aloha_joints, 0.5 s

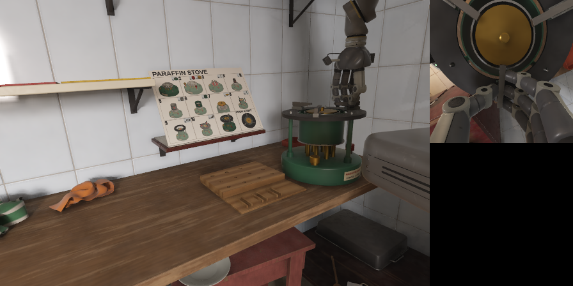R joints -22 15 -38 112 -6 63 -30, 537 -92 259, 6 -1 -100, 99 -14 6, 5, tips 0 -16 176, 30 13 178, 0 12 178, -30 12 178. Torso joints 804. Base. Camera -228 487 355, 96 -12 -25, -14 -99 -6
[-0.386, 0.257, -0.657, 1.949, -0.096, 1.095, -0.523, 0.03, 0.000, -0.016, 0.176, 0.030, 0.013, 0.178, 0.000, 0.012, 0.178, -0.030, 0.012, 0.178, 0.804, 0.000, 0.000, 0.000]

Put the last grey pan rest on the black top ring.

[-0.386, 0.257, -0.657, 1.948, -0.096, 1.095, -0.523, 0.10, 0.000, -0.023, 0.176, 0.030, 0.020, 0.178, 0.000, 0.019, 0.178, -0.030, 0.019, 0.179, 0.804, 0.000, 0.000, 0.000]
